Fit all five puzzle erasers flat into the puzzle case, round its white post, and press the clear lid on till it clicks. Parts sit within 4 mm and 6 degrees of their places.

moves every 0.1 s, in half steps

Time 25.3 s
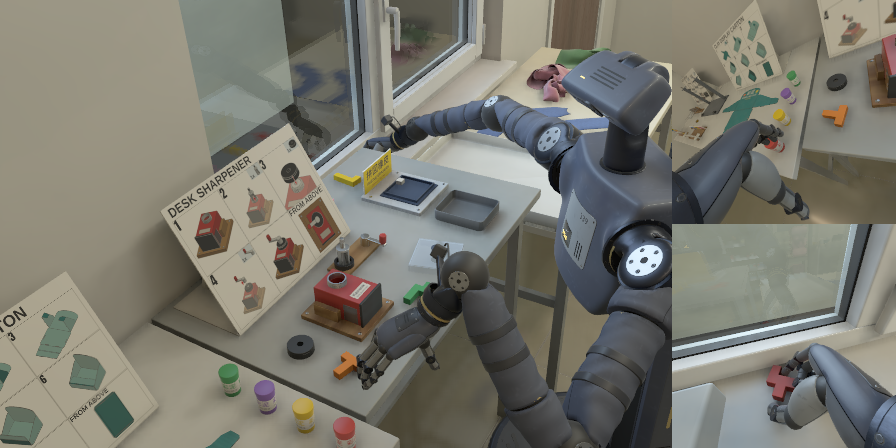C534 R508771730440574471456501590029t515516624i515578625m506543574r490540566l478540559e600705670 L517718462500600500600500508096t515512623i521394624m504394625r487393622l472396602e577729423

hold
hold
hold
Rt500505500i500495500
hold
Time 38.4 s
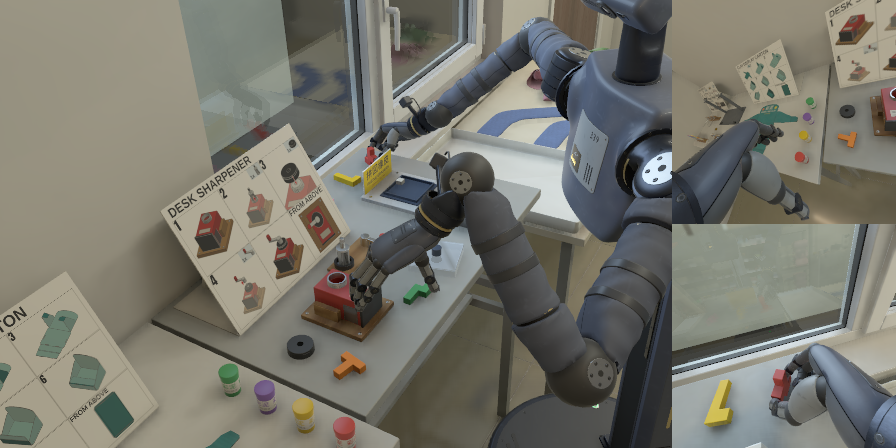C534 R517737686436571471458500591019t515522624i515569626m507543574r490541566l479539560e622657673 L517675462500600500600500508096t515512623i521394624m504394625r487393622l472396602e578686423

Rt500509498i501490497m500500498r500500498l500500498
Rt501517496i502483495m500500497r500500497l501500497
Rt502520495i503481494m500500497
Rt502520495m500500497r500500497l501501497
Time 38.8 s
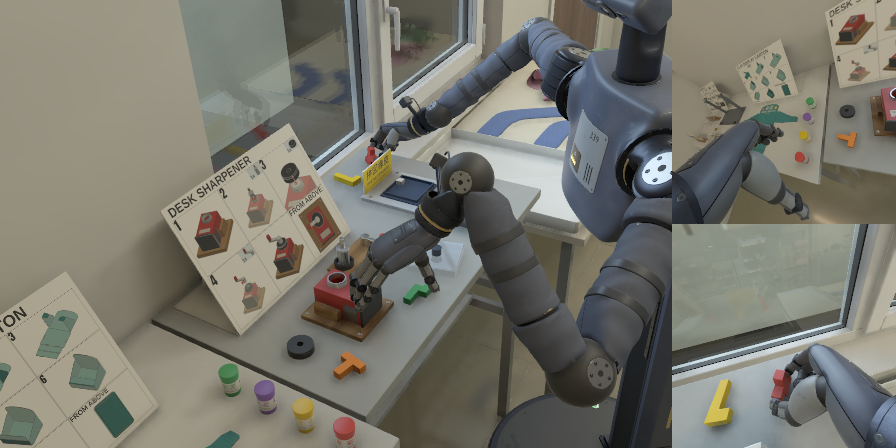C534 R517738686436571470458500591017t515523624i515568625m507543571r490541563l479539557e622657673 L517675462500600500600500508096t515512623i521394624m504394625r487393622l472396602e578686423

R500494502504500496500i503481495m500500497r500500497
R498488502507500489500m500500497r500500497l500500498
R496486500510500479500m500500497r500500497l500500498
R496484498516500473500
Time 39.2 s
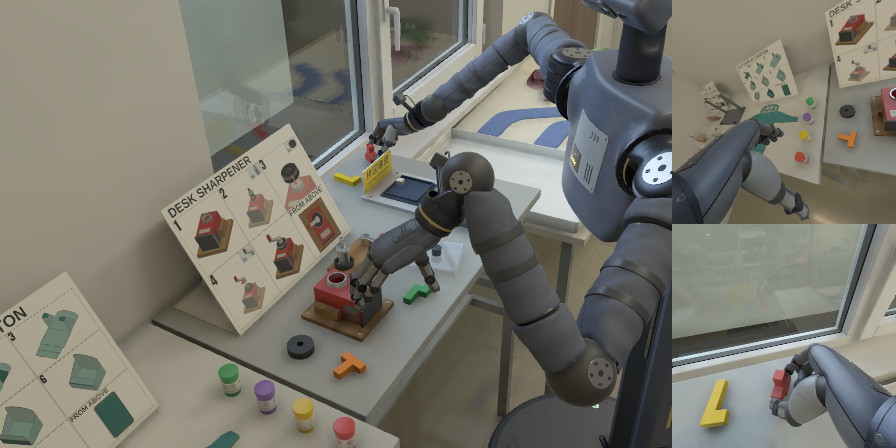C534 R517735687445580475458499591017t515523624i515568625m507544567r490540560l479540554e620654674 L517675462500600500600500508096t515512623i521394624m504394625r487393622l472396602e578686423

R496490496518500469500m500500497r500501497l500501498
R494494496515500467500
R494498494515500467500
R496498496517500467500t502520495m500501498r499501498l500501499
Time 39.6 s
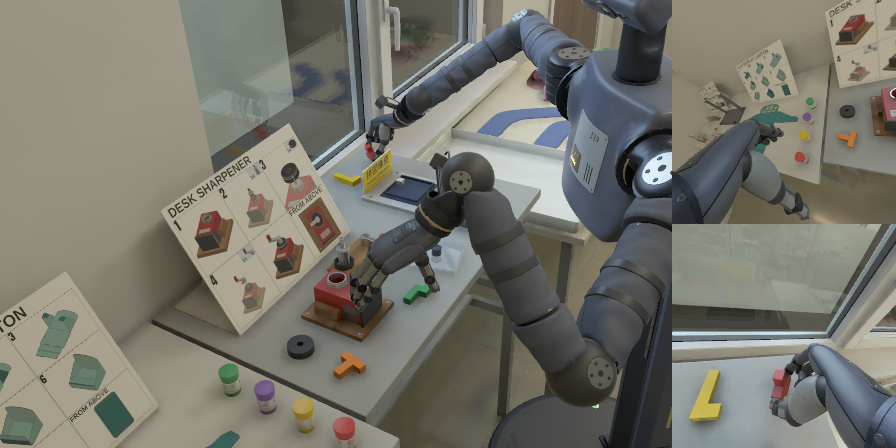C534 R516735686466593486458498591017t515523624i515568625m507544565r490541557l479541552e615652674 L517675462500600500600500508096t515512623i521394624m504394625r487393622l472396602e578686423

R494498496517498467500
R494498496516500469500
R494498496516500469500
R494500496516500469500
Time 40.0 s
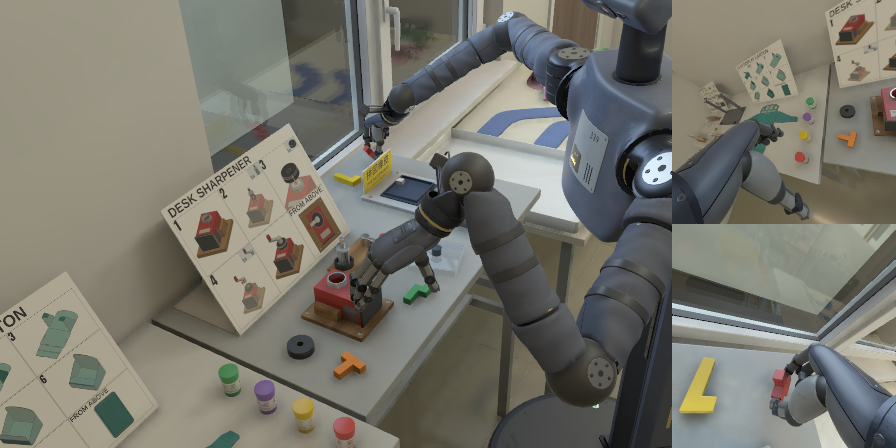C534 R516735686491600497457498590018t515523624i515568625m507545563r490542556l478542551e606652673 L517675462500600500600500508096t515512623i521394624m504394625r487393622l472396602e578686423

R494502496517500467500
R492504497517500467500
R492506497516500469500
R494508496516500469500
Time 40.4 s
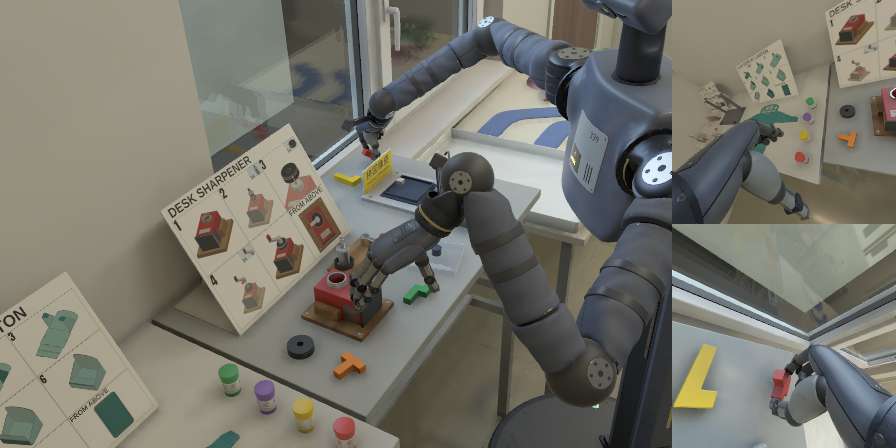C534 R515736686516598509456498590018t515523624i515568625m507545563r490542556l478542551e593653670 L517675462500600500600500508096t515512623i521394624m504394625r487393622l472396602e578686423

R494506496518500469500
R494506496518500469500
R494508496517500467500
R494510496515500467500
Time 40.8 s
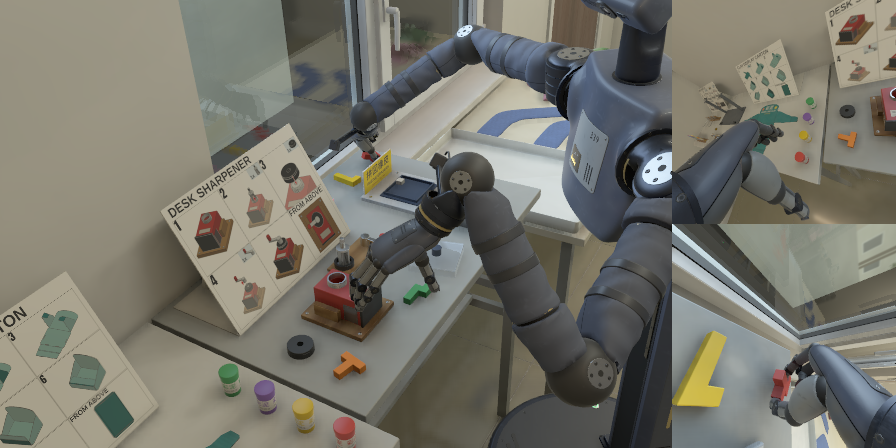C534 R515737685540589521456498590018t515523624i515568625m507545563r490542556l478542551e579655664 L517675462500600500600500508096t515512623i521394624m504394625r487393622l472396602e578686423

R494510496516500469500
R494508496518500469500
R494510494516500471500
R496516494512500475500
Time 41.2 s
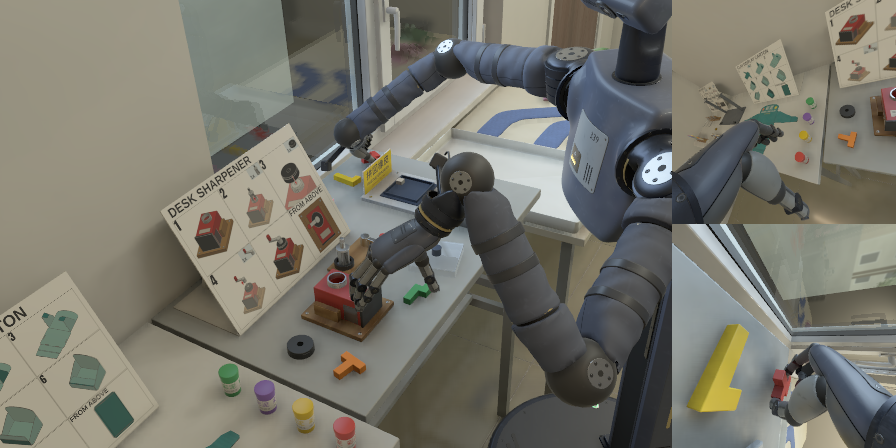C534 R514739685559575530456499590018t515523624i515568625m507545563r490542556l478542551e567659655 L517675462500600500600500508096t515512623i521394624m504394625r487393622l472396602e578686423

R498516496509500485500
R500512498504500494500
R500508500502498498500
hold
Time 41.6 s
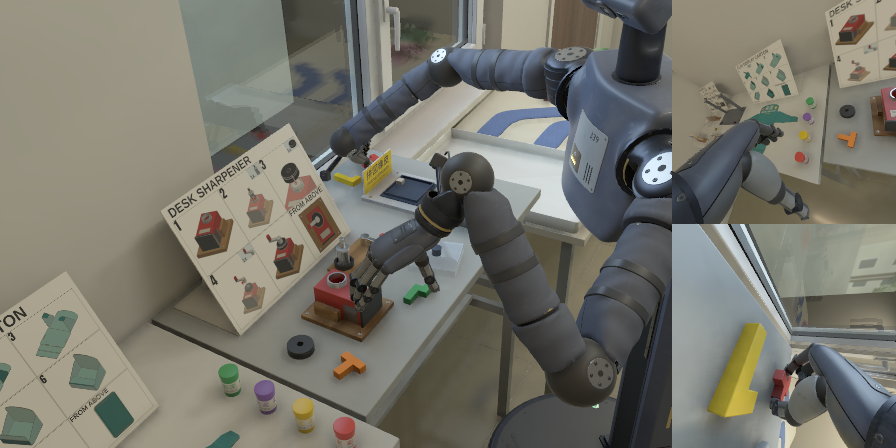C534 R514742685563570533455498589018t515523624i515568625m507545563r490542556l478542551e563662650 L517675462500600500600500508096t515512623i521394624m504394625r487393622l472396602e578686423

hold
Rt502517496i502484495r500501500
Rt501507499i501493499
Rt500499500i500501500r500499500
Rt499498500i500502500r500499500
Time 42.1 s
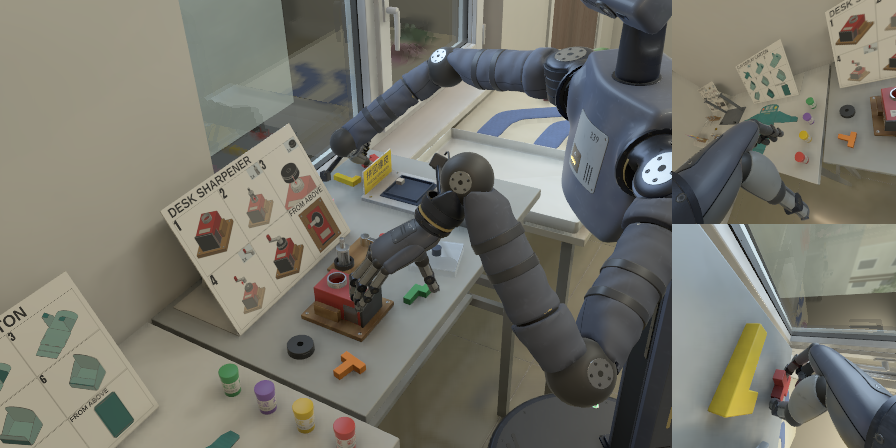C534 R514742685563571533455498589019t516522624i515569626m507545563r490542556l478542551e563662650 L517675462500600500600500508096t515512623i521394624m504394625r487393622l472396602e578686423

Rt500497500i500503500
Rt500496500i500503500
Rt500494500i500507500m500499504r500500503l500499501
Rt500496500m500500506r500499504l501498505
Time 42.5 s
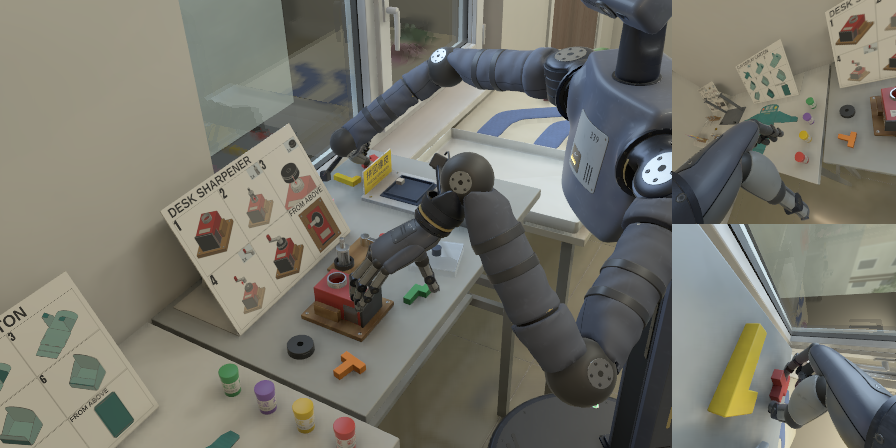C534 R514742685563571533455498589026t515518624i515574626m507544564r490541557l478541552e563662650 L517675462500600500600500508096t515512623i521394624m504394625r487393622l472396602e578686423

Rm500500506r500498504l500499504
Rm499500506r500499505l500499502
Rm499499505r500500504l500500502
R502494502496502506500r500501503
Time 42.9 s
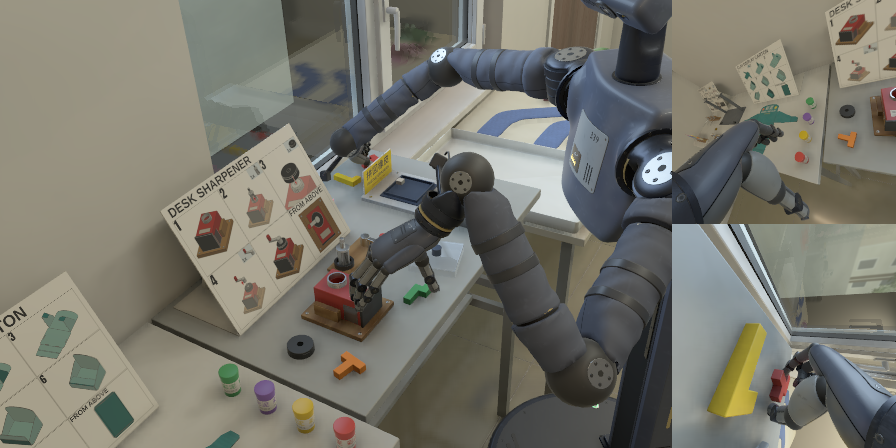C534 R514742685563571533455498589030t515515624i515577626m506543572r490540563l478539556e563662650 L517675462500600500600500508096t515512623i521394624m504394625r487393622l472396602e578686423

R502490502493500513500m500500502r500500502
R504484502490500521500r500500502l500500502
R508478503486500527500
R508478503484500531500
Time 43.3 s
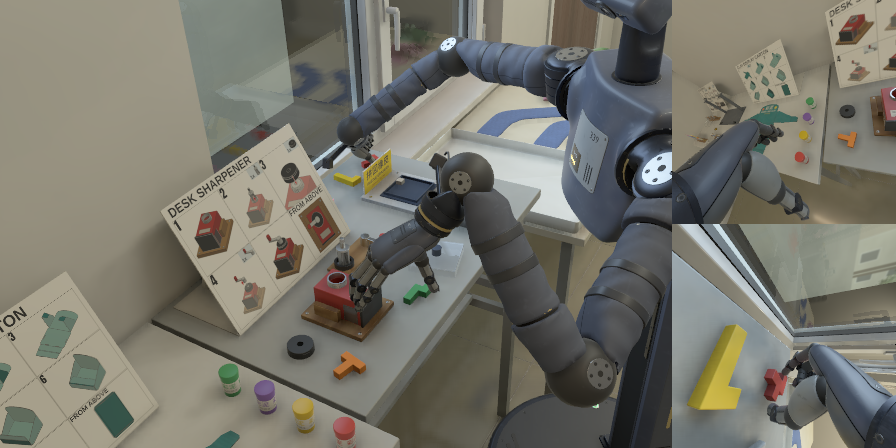C534 R515739685551582527455498590030t515515624i515577626m506543574r490540566l478540558e571658658 L517675462500600500600500507096t515512623i521394624m504394625r487393622l472396602e578686423

R506484502484500531500l501500501
R506486504484500531500
R506488504484500531500
R506490504484500531500
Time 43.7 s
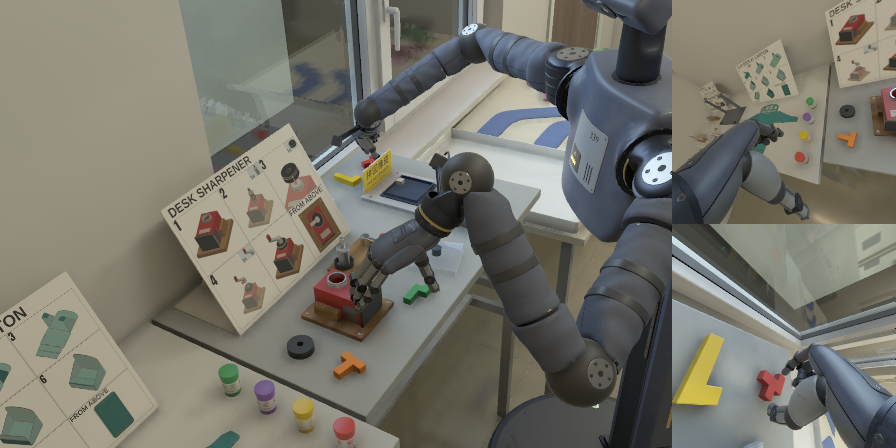C534 R515736685529594517456497590030t515515624i515577626m506543574r490540566l479540559e584655666 L517675462500600500600500507096t515512623i521394624m504394625r487393622l472396602e578686423

R506490504482500531500
R508490503484500531500
R506490504486500529500
R506492502488500523500
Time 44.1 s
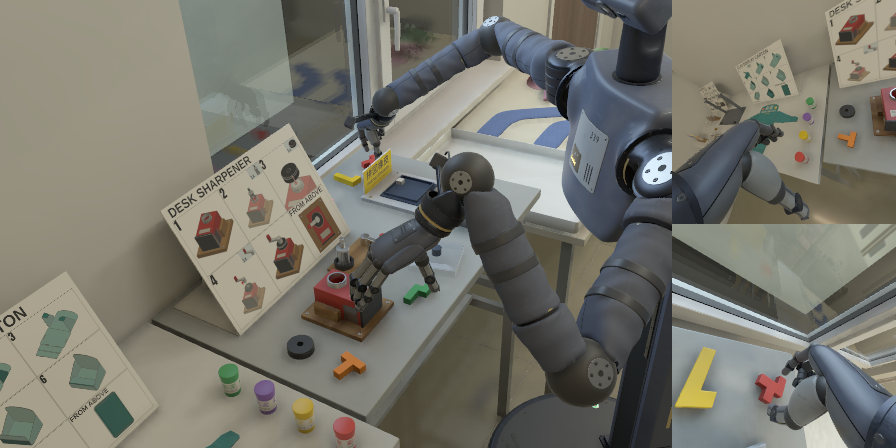C534 R516734685506600506456497590030t515515624i515577626m506543574r490540566l479540559e597653671 L517675462500600500600500507096t515512623i521394624m504394625r487393622l472396602e578686423

R502496500491500515500
R500498500497500508500
hold
hold
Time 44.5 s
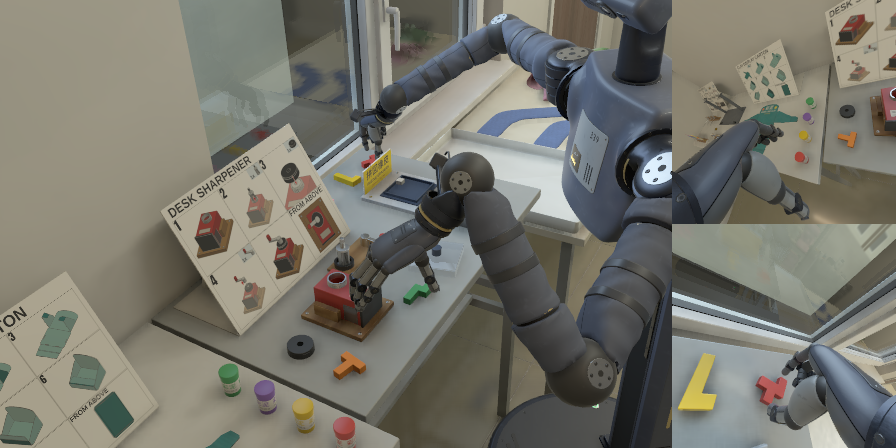C534 R516733685498600503457497590030t515515624i515577626m506543574r490540566l479540559e601653672 L517675462500600500600500508096t515512623i521394624m504394625r487393622l472396602e578686423

R498510498500498498500
R496520496
R494526496
R496530498
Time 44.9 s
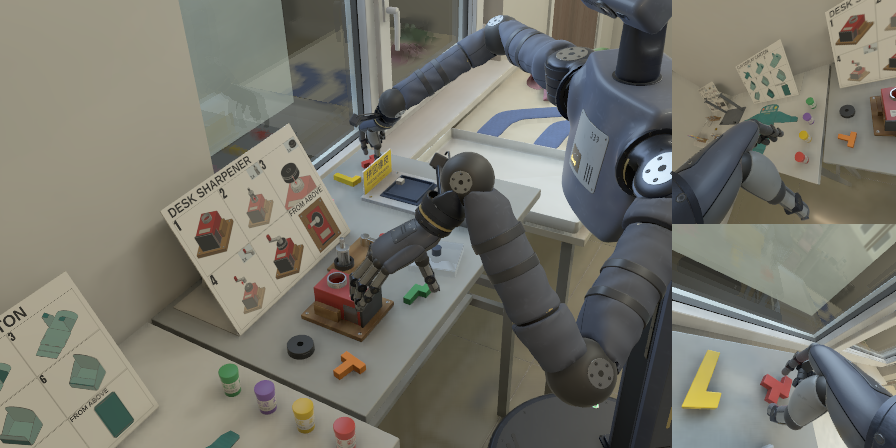C534 R515737685499600502456497590030t515515624i515577626m506543574r490540566l479540559e598654671 L517675462500600500600500508096t515512623i521394624m504394625r487393622l472396602e578686423

R500524498
R500514498
R500506500
hold
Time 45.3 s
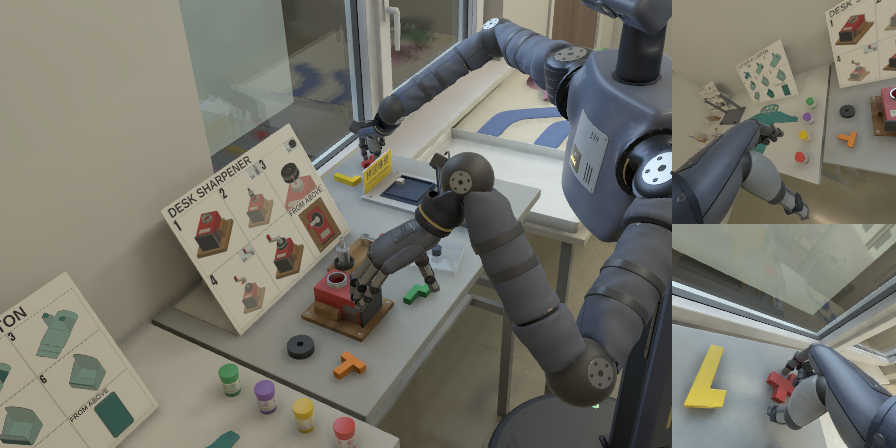C534 R514741684499600502456497590030t515515624i515577626m506543574r490540566l479540559e597654671 L517675462500600500600500508096t515512623i521394624m504394625r487393622l472396602e578686423

R500500500
hold
Rt500504500i500495500
R502500500t500505500
Rt500505500i500494500
Rt500504500i500494500
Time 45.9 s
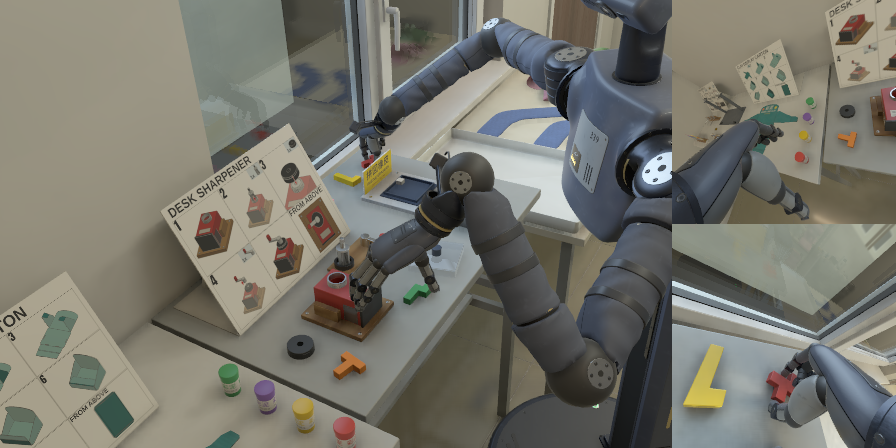C534 R515741684499600502456497590023t516520624i515573626m506543574r490540566l479540559e597655671 L517675462500600500600500508096t515512623i521394624m504394625r487393622l472396602e578686423

Rt500504500i500494500
Rt500504500i500494500
R500500500t499500500i500497499
Rt500505499i501493498m500500499r500500499
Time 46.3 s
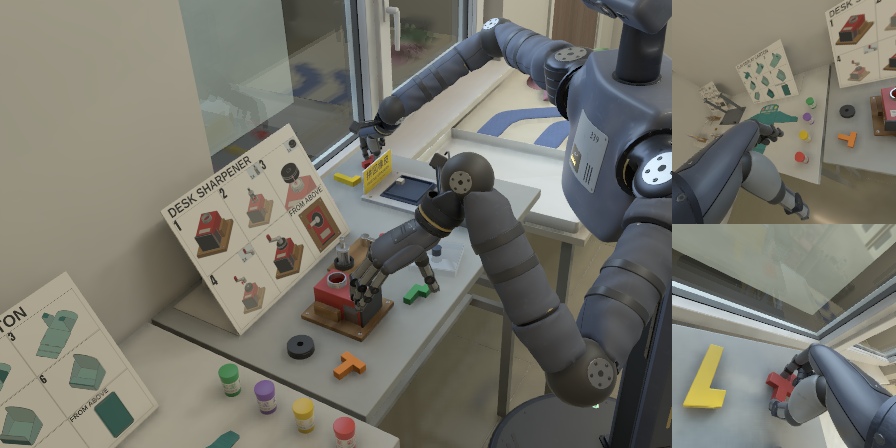C534 R515741685499600502456497590020t515521625i515569626m506543574r490540566l479540559e597654671 L517675462500600500600500508096t515512623i521394624m504394625r487393622l472396602e578686423

R500498500t500511498i501489497m500500497r500500497l500500497
R500482500t501514497i501488497
R502460498500498500500i501488497m500500497r500500497
R504426498500494500500t501514497i501487497m500500497r500500497l501501498
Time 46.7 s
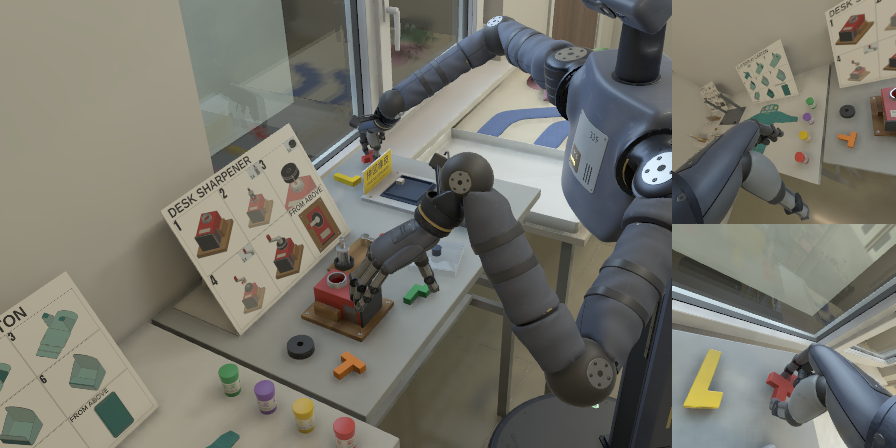C534 R515735684499600503455497589018t515523624i515568625m506544571r490540563l479540556e599654671 L517675462500600500600500508096t515512623i521394624m504394625r487393622l472396602e578686423

R506396498500488500500t501513497i502487497m500500497l501501498
R511390489500476500500m500500497r500500497l500501498
R514404479498464500500e563496509
R518430470498454498500m500500497r500501497l500500498e560504503
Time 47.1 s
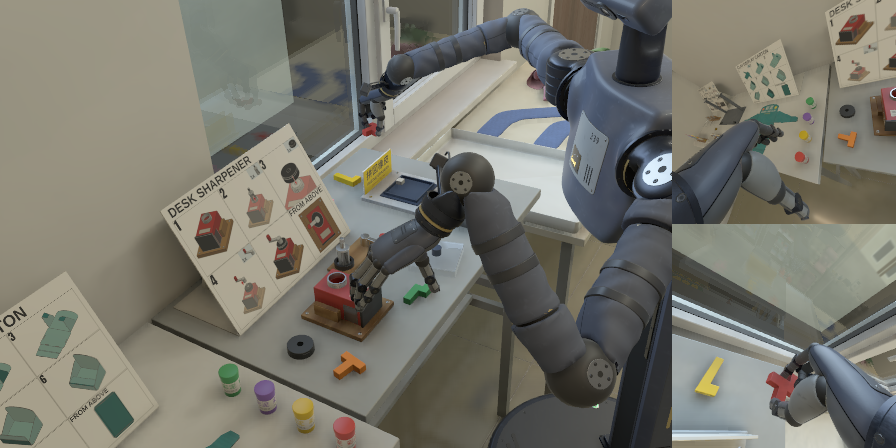C534 R517713681499600502436498577018t515523624i516568625m506544567r490540559l479541554e611651673 L517675462500600500600500507096t515512623i521394624m504394625r487393622l472396602e577686423

R517456465500446498500e556506502
R515478465500444500500m500500497r500501498l500501498e550504500
R517494467498444500500e544502498
R520500468498442498500m500501498r500501499e540506497
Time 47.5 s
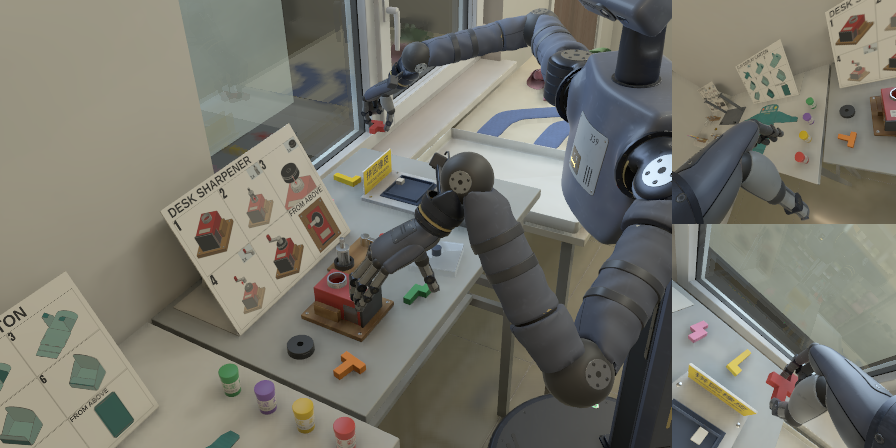C534 R521708673499600501410498543018t515523624i516568625m506544564r490541557l478542552e622652674 L517675462500600500600500507096t515512623i521394624m504394625r487393622l472396602e577686423

R519502466500442500500
R519502466500444500500
R519500466498444500500r499501499l500500499
R517500467498442500500
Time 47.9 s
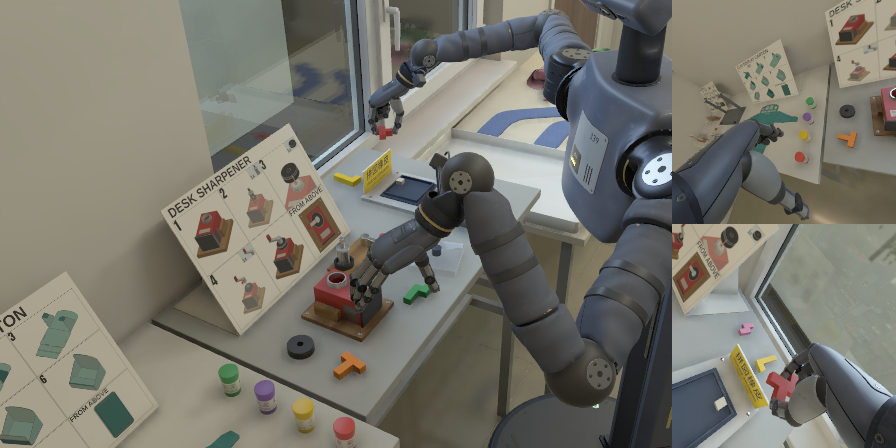C534 R525708665498600500400498501018t515523624i516568625m506545563r490542556l478542551e629653673 L517675462500600500600500507096t515512623i521394624m504394625r487393622l472396602e577686423

R517500467500442500500
R519500466500444500500
R519500464498444500500
R519502464498442500500e494508500
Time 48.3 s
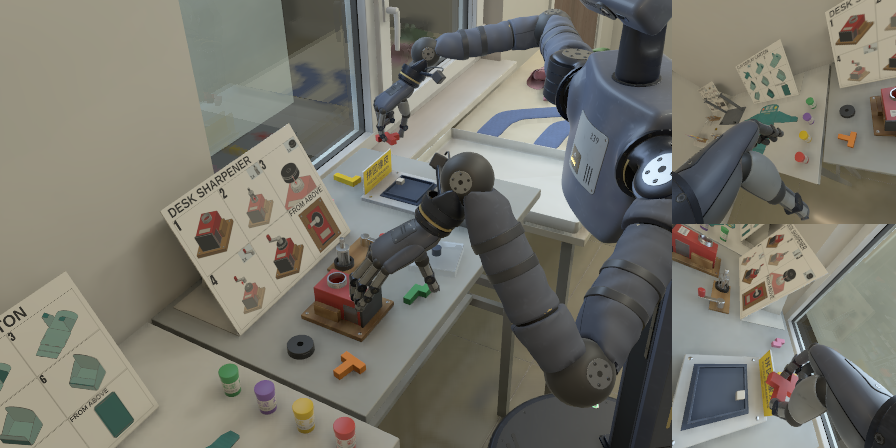C534 R529709657498600499409498459018t515523624i516568625m506545563r490543556l478542551e630653673 L517675462500600500600500508096t515512623i521394624m504394625r487393622l472396602e577686423

R519506464500442500500e488508501
R519518464500444500500e480504502
R517536467498446500500e476500502
R514558475498454500500e472498502
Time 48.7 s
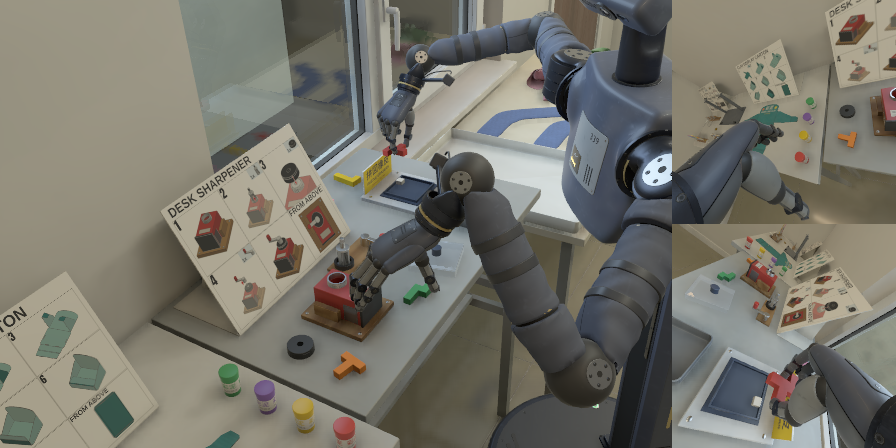C534 R533715650498600498434497425018t515523624i516568625m506545563r490543556l478542551e626654673 L517675462500600500600500508096t515512623i521394624m504394625r487393622l472396602e577686423

R509576483500466500500e466498501
R505574492500480500500
R504560496
R504542498
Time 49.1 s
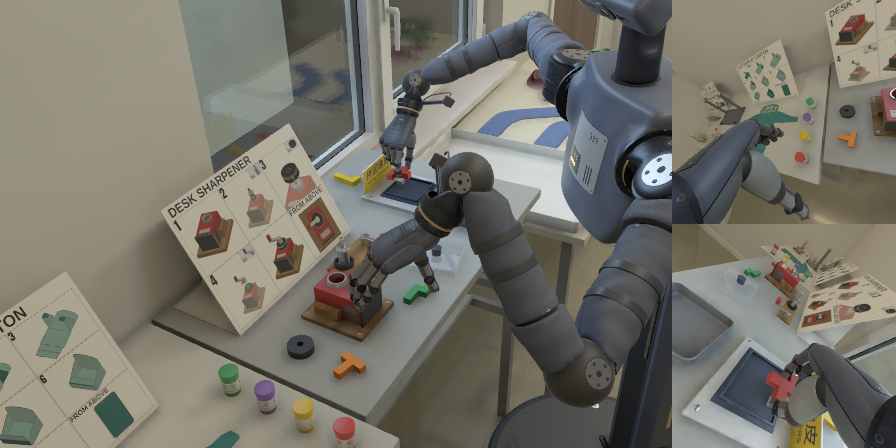C534 R534730648499600497444497417018t515523624i516568625m506545563r490543556l478542551e619653674 L517675462500600500600500508096t515512623i521394624m504394625r487393622l472396602e577686423

R502526500
R500512500
hold
hold
hold
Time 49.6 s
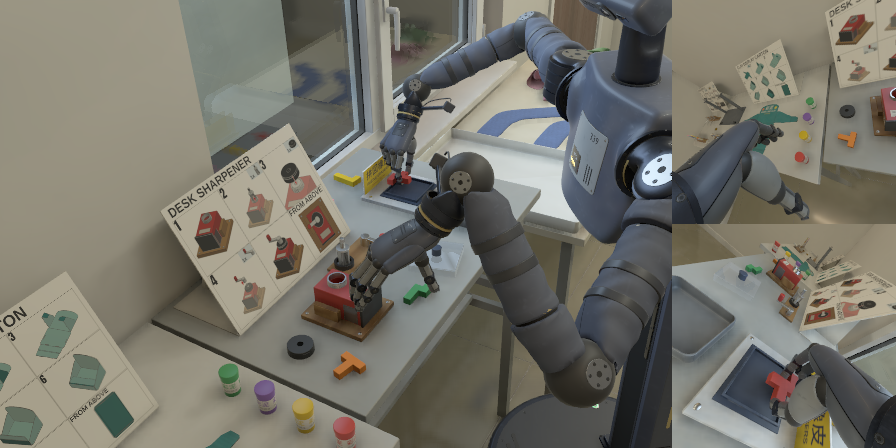C534 R534732648499600498444497417018t515523624i516568625m506545563r490543556l478542551e618653674 L517675462500600500600500507096t515512623i521394624m504394625r487393622l472396602e577686423

hold
R502500498502500502500
R506502496502502504500
R509502493502504504500
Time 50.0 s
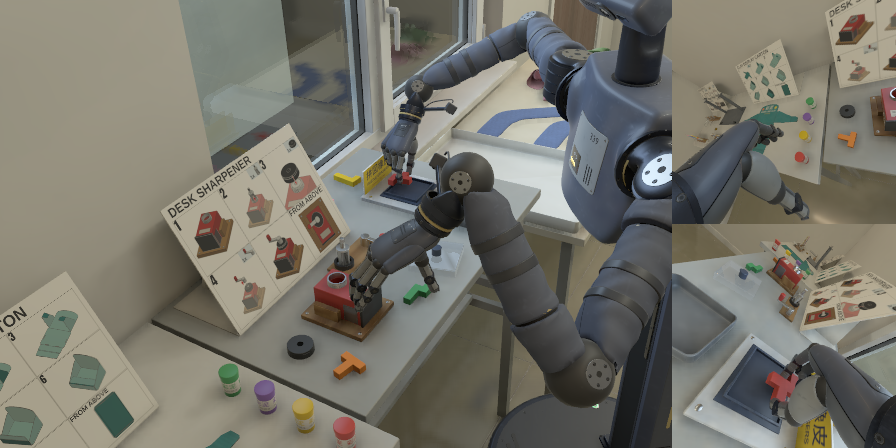C534 R535732647497600499443497418018t515523624i516568625m506545563r490543556l478542551e619653674 L517675462500600500600500508096t515512623i521394624m504394625r487393622l472396602e577686423

R507502491502502504500t502513498
hold
R500504498
R500506500
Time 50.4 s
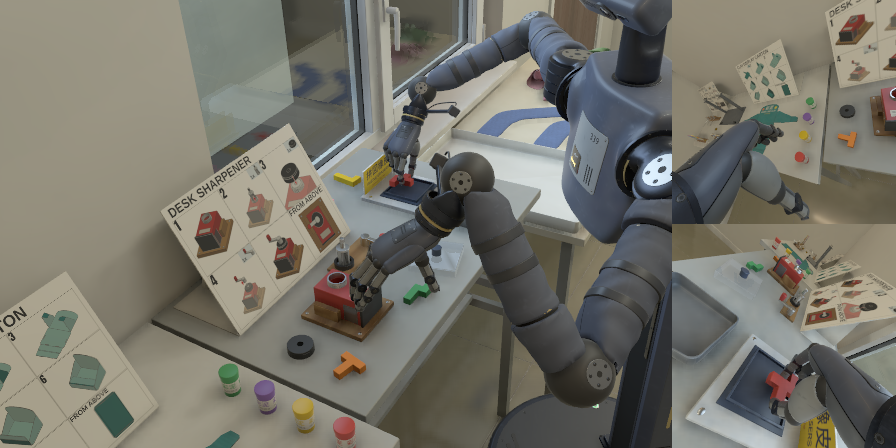C534 R535733647496600500443497418018t516523625i516568625m506545563r490543556l478542551e620653674 L517675462500600500600500508096t515512623i521394624m504394625r487393622l472396602e577686423

R500506502
R498504502
R500504502
R500506502
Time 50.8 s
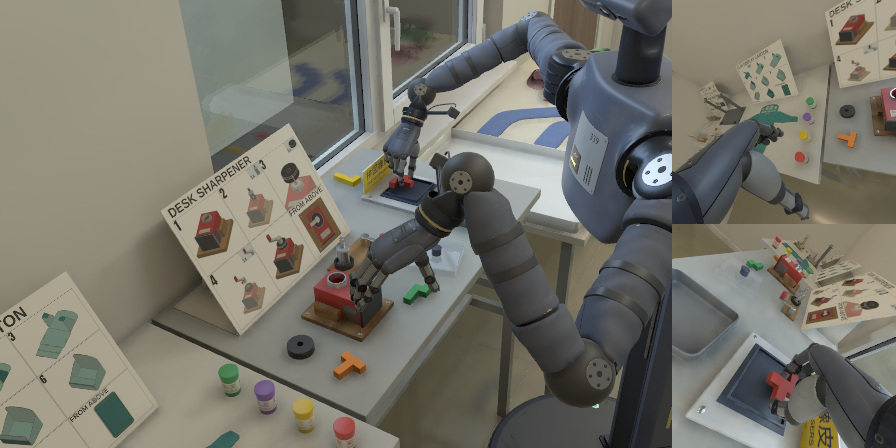C534 R535734647496600500443497418018t516523625i516568625m506545563r490543556l478542551e620653674 L517675462500600500600500508096t515512623i521394624m504394625r487393622l472396602e577686423

R500508500
R500510500
R500510500
R498510500
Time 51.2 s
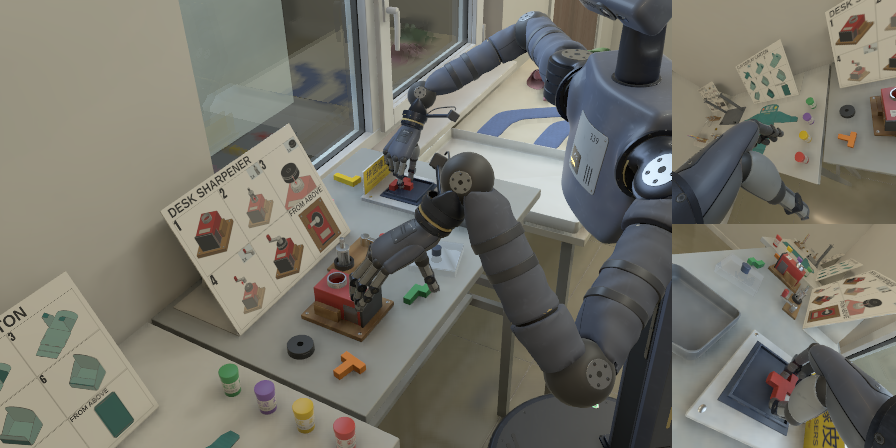C534 R535737647496600500442497418018t516523625i516568625m506545563r490543556l478542551e619653674 L517675462500600500600500508096t515512623i521394624m504394625r487393622l472396602e577686423

R498508502
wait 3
Rt500510498i501490498
R500502500t500503499i500497499
R500500500t500499500i500501500
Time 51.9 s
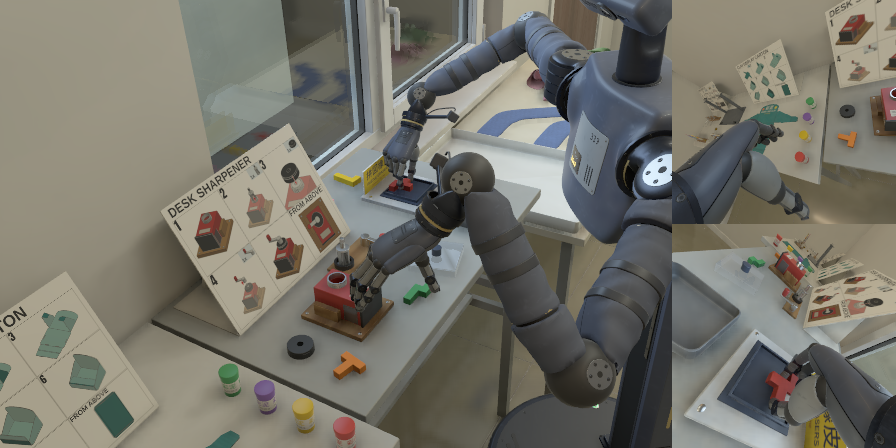C534 R535737647496600500443497418020t516522624i515569625m506545563r490543556l478542551e618653674 L517675462500600500600500508096t515512623i521394624m504394625r487393622l472396602e577686423

Rt500498500i500502500
Rt500497500i500503500
Rt500496500i500504500
Rt500498500i500504500m500500501r500500501l500500501
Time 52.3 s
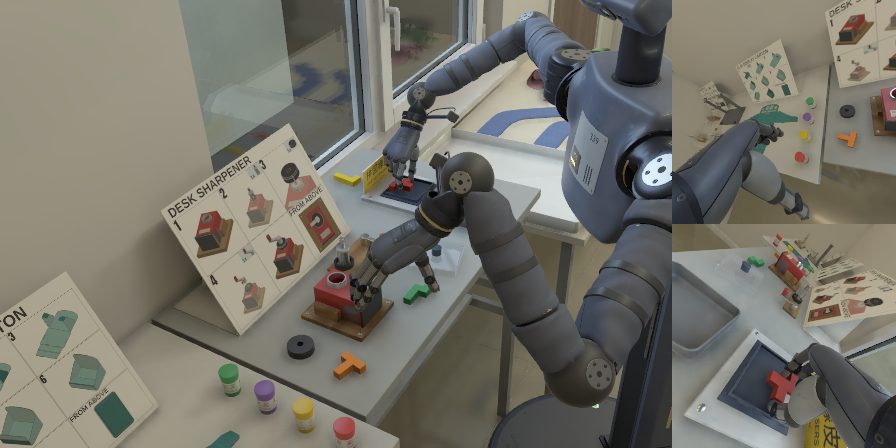C534 R535737647496600500443497418025t516518624i515573626m506545563r490543556l478542551e618653674 L517675462500600500600500508096t515512623i521394624m504394625r487393622l472396602e577686423

Rt499500500m500499505r500500503l501498504
Rm500498507r500499503l500499503
Rm500499507r500498506l501498505
R500496500m500500506r500499504l500500503
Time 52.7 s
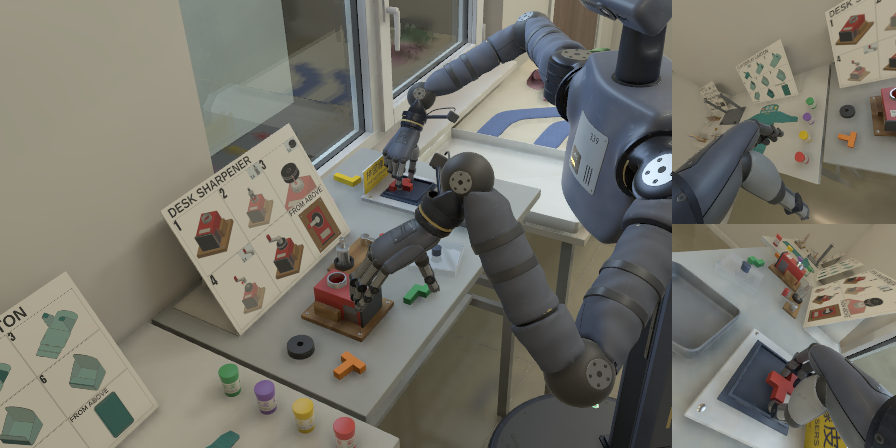C534 R535737647496600500443497418025t515519624i515575626m506543571r490541561l478540556e618653674 L517675462500600500600500508096t515512623i521394624m504394625r487393622l472396602e577686423

R502490500r500500504l500500503
R502484502r500500502l500500502
R500474502502502498500r500500502
R498468500502502494500m500500501r500500502l501500501
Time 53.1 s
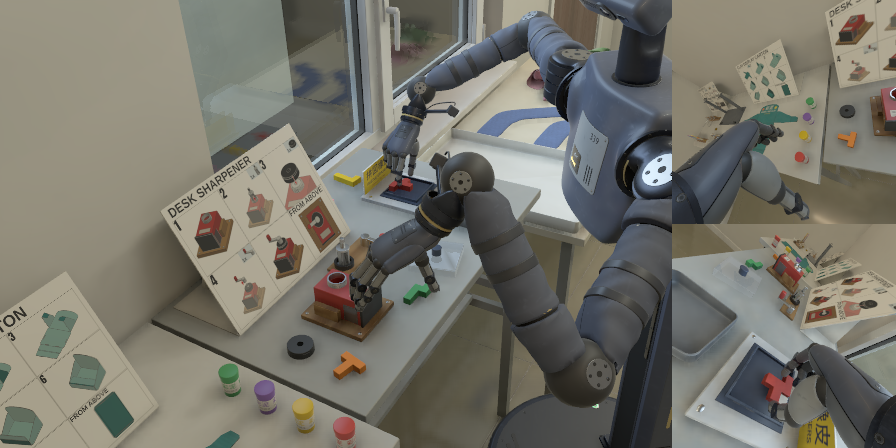C534 R535732648497600500442499419025t515519624i515575626m506543574r490541565l478540558e620653674 L517675462500600500600500508096t515512623i521394624m504394625r487393622l472396602e577686423

R500474500500500494500l501500501
R500484500500500496500r500499501
R498492500500500498500l500499501
hold
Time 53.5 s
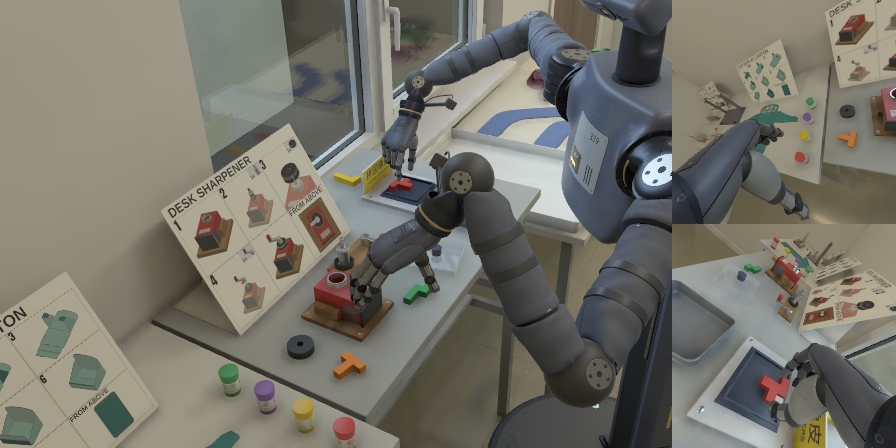C534 R535729648500600500442500419025t515519624i515575626m506543574r490540566l478539559e620653674 L517675462500600500600500508096t515512623i521394624m504394625r487393622l472396602e577686423

hold
hold
R500480498t500497500i500503500
R494456496
R473432494
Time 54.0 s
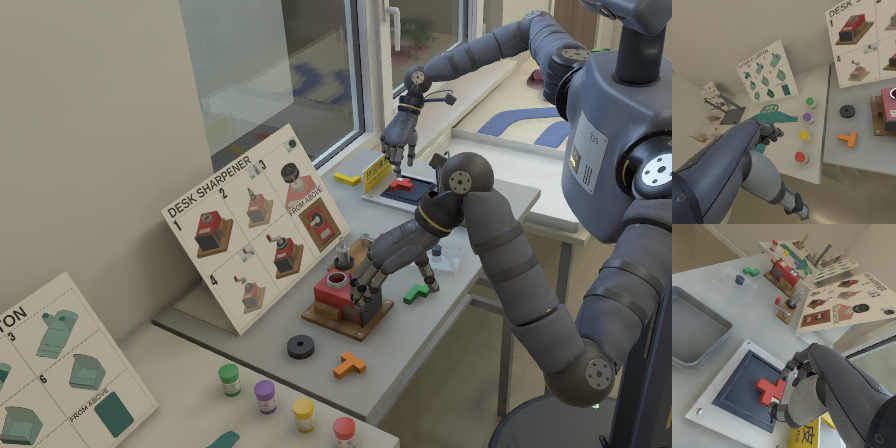C534 R534725647499600500442500419028t515517624i515577626m506543574r490540566l478539560e621653674 L517675462500600500600500507096t515512623i521394624m504394625r487393622l472396602e577686423

R447416488
R419428484498502500500
R394454484
R380476485498502500500
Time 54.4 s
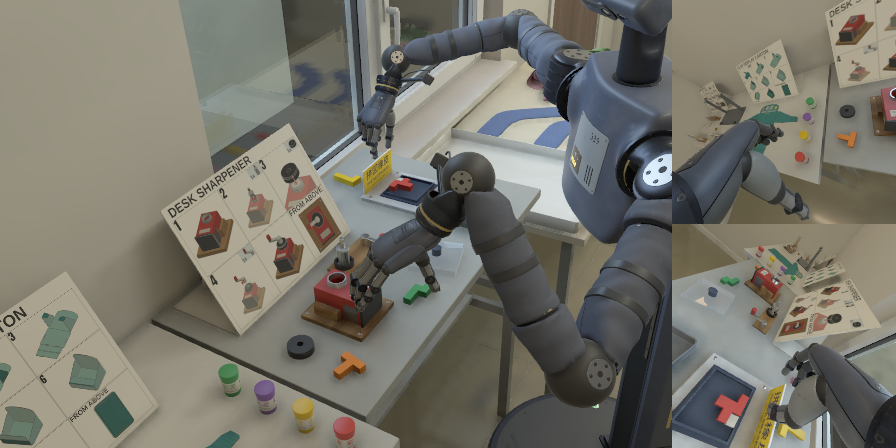C534 R517710645499600499441499419029t515516624i515577626m506543574r490540566l478539560e607651673 L517675462500600500600500508096t515512623i521394624m504394625r487393622l472396602e577686423

R376492484e379480470 Le500498500
R378508484500502502500e380482457
R384522485500504504500
R405552488
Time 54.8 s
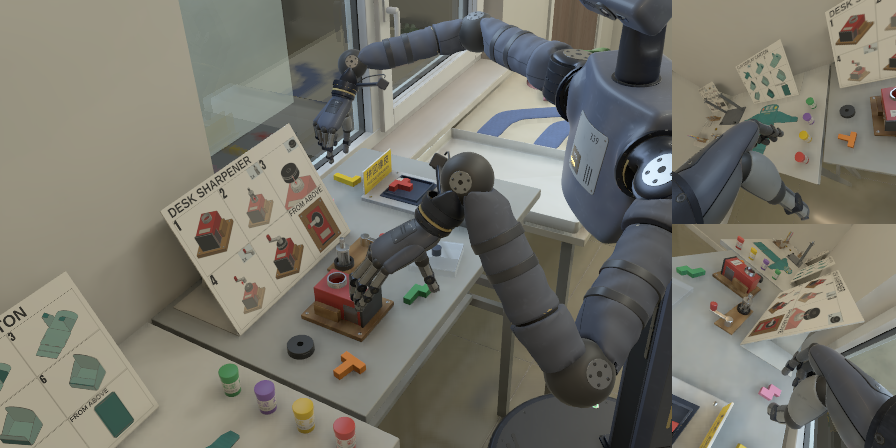C534 R490711641499600498440498420029t515516624i515578626m506543574r490540566l478539560e580648664 L517675462500600500600500508096t515512623i521394624m504394625r487393622l472396602e577686423

R427574490500502502500
R457578495
R484568501
R498548504
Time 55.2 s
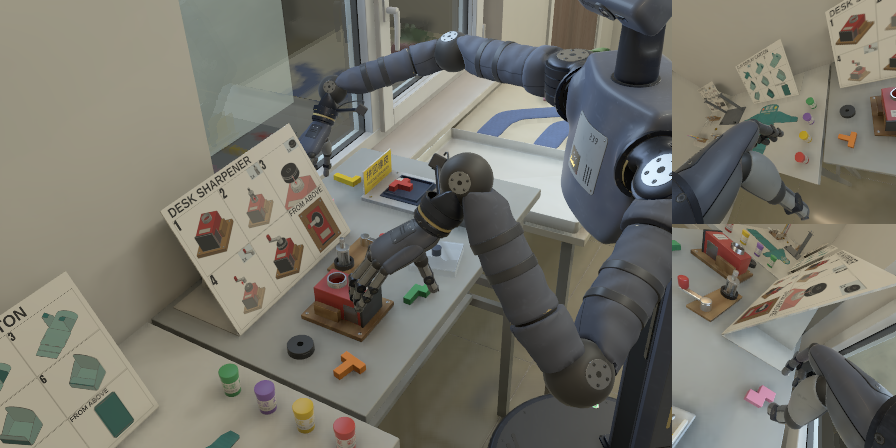C534 R479726640499600497439497421029t515516624i515578626m506543574r490540566l478539560e567656656 L517675462500600500600500508096t515512623i521394624m504394625r487393622l472396602e577686423

R502530502
R502514500
hold
hold
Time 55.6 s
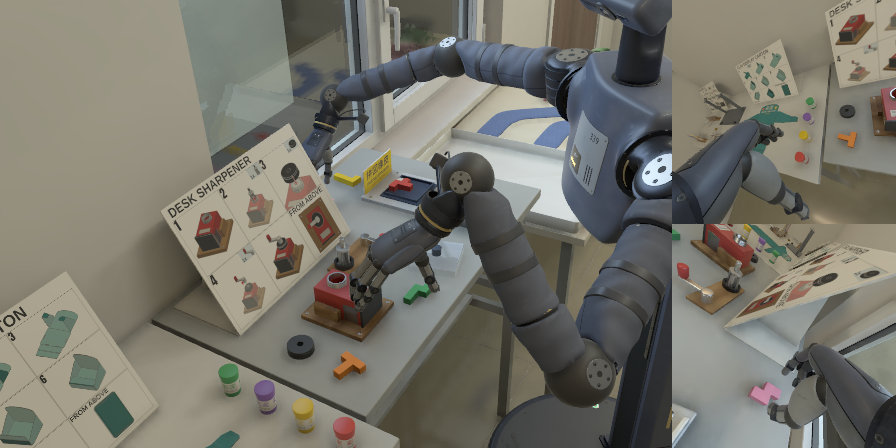C534 R480730640498600498439497421029t515516624i515578626m506543574r490540566l478539560e567658655 L517675462500600500600500508096t515512623i521394624m504394625r487393622l472396602e577686423

hold
R504512500e496496498
R506526500e494504496
R504536500e494518494
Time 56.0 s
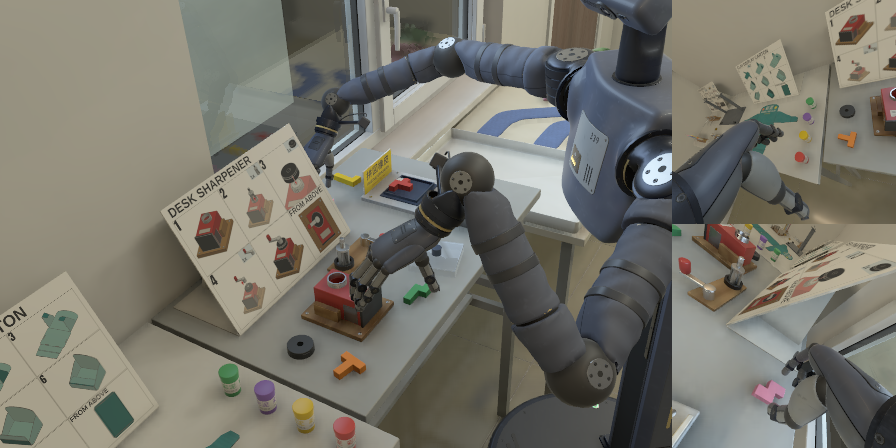C534 R480734640498600498439497421029t515516624i515578626m506543574r490540566l478539560e566658655 L517675462500600500600500507096t515512623i521394624m504394625r487393622l472396602e577686423

R504542500e498528494
R502534500e498524494
R500522500e498518494
R500510500
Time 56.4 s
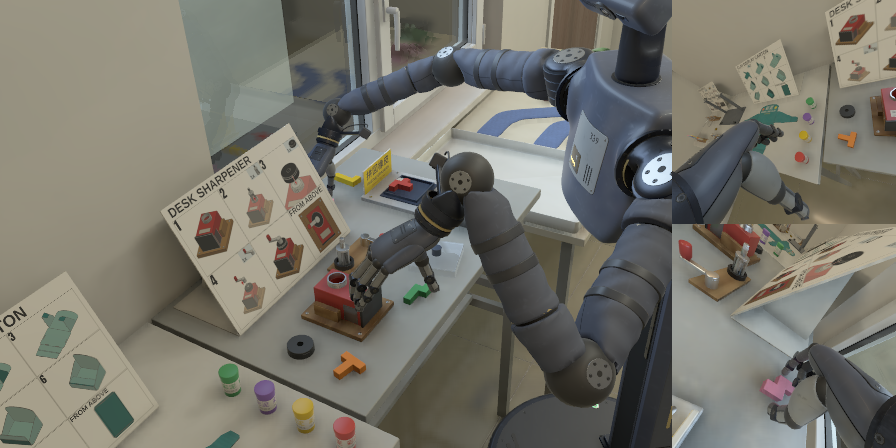C534 R481741640498600498439497421029t515516624i515578626m506543574r490540566l478539560e566663653 L517675462500600500600500508096t515512623i521394624m504394625r487393622l472396602e577686423

R500502500
L500500500
hold
Rt500505500i500496500
Rt500506500i500495500
Rt500506500i500495500
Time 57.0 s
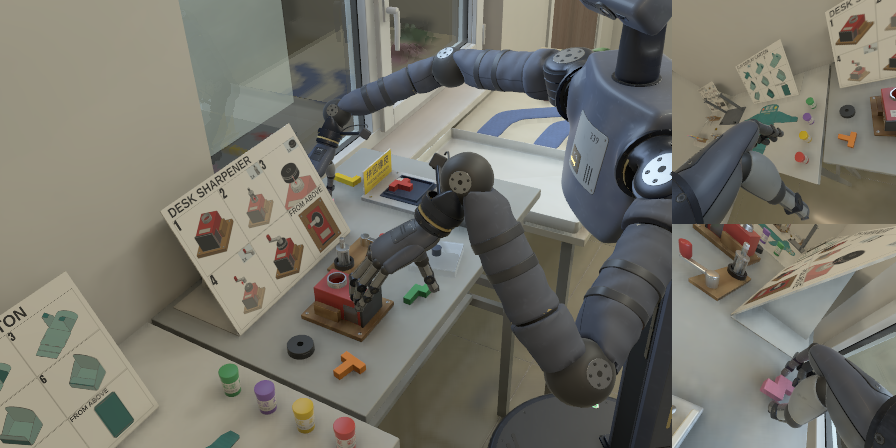C534 R481741640498600498439497421024t515520624i515574626m506543574r490540566l478539560e566664653 L517675462500600500600500508096t515512623i521394624m504394625r487393622l472396602e577686423

Rt500505500i500495500
Rt500504500i500495500
Rt500504500i500497500
Rt500503499i500496499
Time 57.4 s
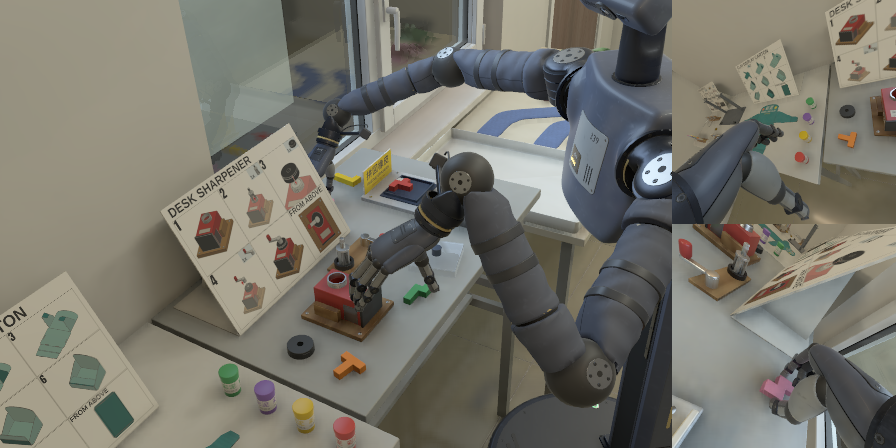C534 R481741640498600498439497421018t515524625i515571626m506543574r490540566l478539560e566664653 L517675462500600500600500508096t515512623i521394624m504394625r487393622l472396602e577686423

Rt500508498i501491498m500500498r500500498l501501498
Rt500512497i501486497m500500497r500500497
Rm500500497r500500497l501501497
R500496500t501513497i501487497m500500497r500500497
